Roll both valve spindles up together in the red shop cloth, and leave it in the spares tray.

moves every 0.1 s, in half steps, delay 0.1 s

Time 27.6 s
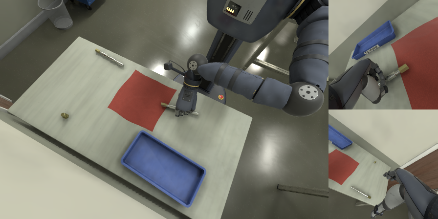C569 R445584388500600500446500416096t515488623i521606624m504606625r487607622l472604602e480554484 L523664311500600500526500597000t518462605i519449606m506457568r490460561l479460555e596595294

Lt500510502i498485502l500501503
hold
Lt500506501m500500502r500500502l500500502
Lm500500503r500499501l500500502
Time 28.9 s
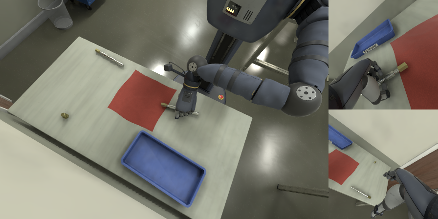C569 R445584389500600500446500416096t515488623i521606624m504606625r487607622l472604602e480554484 L523666311500600500526500597011t518472607i517434608m506457574r490460566l479461559e596596294

hold
hold
Lt500495499i501505500
hold
Li500505500
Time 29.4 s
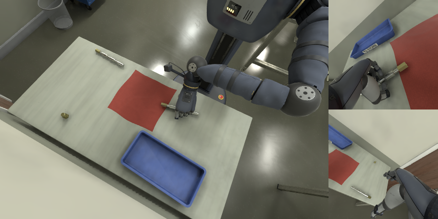C569 R445584389500600500446500416096t515488623i521606624m504606625r487607622l472604602e480554484 L523667311500600500526500597006t518468606i518438607m506457574r490460566l479461559e596596294

Lt500498500i500504500
Lt500501501i500504501
L502502500t500504501i501504501
Lt500504500i501504501
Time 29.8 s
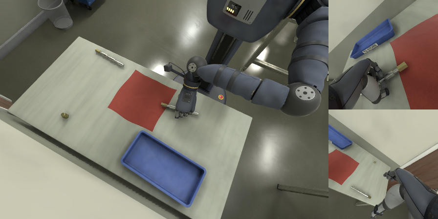C569 R445584389500600500446500416096t515488623i521606624m504606625r487607622l472604602e480554484 L523666311500600500526500597004t518468607i519442608m506457574r490460566l479461559e596596294

Li501505500
Li500505500
Lt500498499i500501499
Lt500494498i500503498m500500498r500500499l500500499
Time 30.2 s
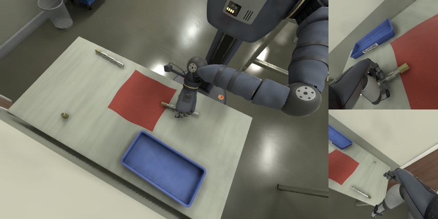C569 R445584389500600500446500416096t515488623i521606624m504606625r487607622l472604602e480554484 L523667311500600500526500597004t518471606i519447607m506457574r490460566l479461559e596596294

Lt501491497i501506497m500500497r500500497l501500497
L500500500t501491497i501507496m500500497
Lt501492497i502509496m500500497r500500497l501499497
L500498498m500500497r500500497
